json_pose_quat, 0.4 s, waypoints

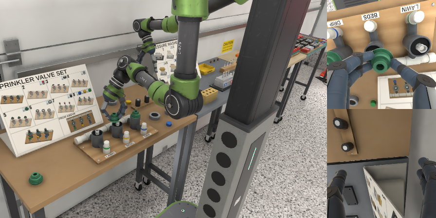R 643 -224 171, 0 0 -100, 100 0 0, 126, tips 0 -75 146, 12 74 147, -12 74 147. L 381 233 129, -2 -3 -100, 26 97 -4, 28, tips 0 23 145, 12 -22 146, -12 -23 146. Camera -433 893 792, 55 -67 -50, -73 -67 11
{"right": {"position": [0.643, -0.224, 0.171], "rotation": [0.001, -0.707, -0.707, 0.001], "gripper": 0.126, "thumb": [0.000, -0.075, 0.146], "index": [0.012, 0.074, 0.147], "middle": [-0.012, 0.074, 0.147]}, "left": {"position": [0.381, 0.233, 0.129], "rotation": [0.006, -0.130, -0.991, 0.017], "gripper": 0.028, "thumb": [0.000, 0.023, 0.145], "index": [0.012, -0.022, 0.146], "middle": [-0.012, -0.023, 0.146]}}

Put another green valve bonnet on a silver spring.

{"right": {"rotation": [0.000, -0.707, -0.707, 0.000]}, "left": {"position": [0.381, 0.212, 0.118], "rotation": [0.006, -0.130, -0.991, 0.021], "gripper": 0.013, "thumb": [0.000, 0.014, 0.143], "index": [0.012, -0.016, 0.144], "middle": [-0.012, -0.014, 0.144]}}
